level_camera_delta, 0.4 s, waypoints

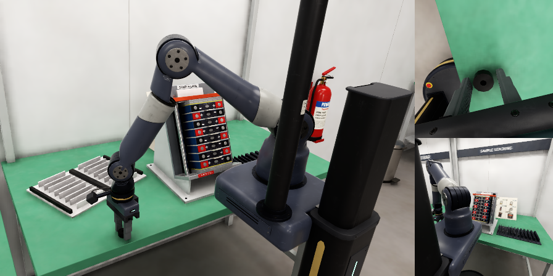R -198 686 831, 0 100 0, -67 0 74, 40. Base. Camera 704, 3 40 92, 100 -8 0

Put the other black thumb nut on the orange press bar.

R501500500500500500460 B500500500
